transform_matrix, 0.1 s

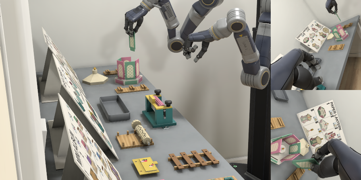R 432 -383 228, 6 -38 -92, 99 11 2, 0, tips 15 38 125, 24 52 126, 7 52 126, -10 42 58, -21 41 53. L 441 131 210, 17 -29 -94, -47 81 -34, 16, tips 15 -31 125, 23 -63 126, 7 -62 125, -10 -40 66, -21 -39 59. Base. Camera 1459 1535 630, -45 -84 -30, -87 48 -4
right matrix: -0.095 0.994 0.061 0.432 0.917 0.112 -0.384 -0.383 -0.388 0.020 -0.921 0.228; gripper: 0.000; thumb: 0.015 0.038 0.125; index: 0.024 0.052 0.126; middle: 0.007 0.052 0.126; ring: -0.010 0.042 0.058; little: -0.021 0.041 0.053
left matrix: -0.865 -0.472 0.170 0.441 -0.501 0.813 -0.295 0.131 0.001 -0.340 -0.940 0.210; gripper: 0.016; thumb: 0.015 -0.031 0.125; index: 0.023 -0.063 0.126; middle: 0.007 -0.062 0.125; ring: -0.010 -0.040 0.066; little: -0.021 -0.039 0.059
base: 0.000 0.000 0.000

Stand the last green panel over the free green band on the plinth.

right matrix: -0.163 0.983 0.086 0.421 0.906 0.184 -0.380 -0.356 -0.390 0.016 -0.921 0.201; thumb: 0.016 0.045 0.122; index: 0.023 0.047 0.124; middle: 0.006 0.048 0.124; little: -0.021 0.040 0.053
left matrix: -0.865 -0.472 0.170 0.441 -0.501 0.813 -0.295 0.130 0.001 -0.340 -0.940 0.210; index: 0.024 -0.063 0.126; middle: 0.007 -0.063 0.125
